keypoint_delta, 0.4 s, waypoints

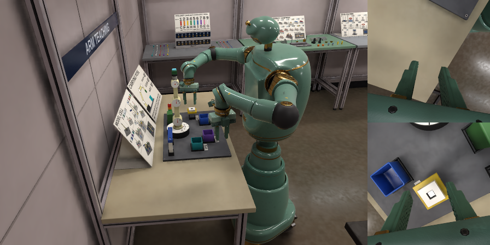R 6 743 1553, 2 98 -20, -95 7 29, 53. L 142 677 1044, 1 100 0, 97 -1 26, 33. Base. Camera 1727, -2 50 87, 100 5 0

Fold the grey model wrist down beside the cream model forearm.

R483466508482457410526500465 L500500500 B500500500
